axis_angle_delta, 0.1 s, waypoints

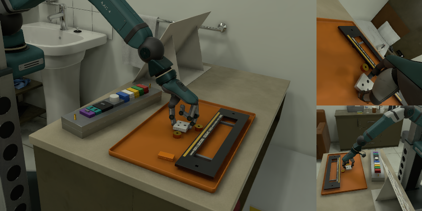R 76 -699 25, -8 -1 -100, 11 -99 0, 21, tips 15 22 124, 14 71 125, 6 44 63. Base. Camera -716 -991 475, 82 39 -43, 45 -89 6

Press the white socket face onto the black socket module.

position: -0.3 0.2 2.9; rotation: 0.10 -0.49 -0.87 0.7; gripper: 0.7; thumb: 0.2 2.4 -0.7; index: 0.4 -2.3 -0.7; middle: 0.0 0.0 0.0
base: -0.1 0.0 0.0
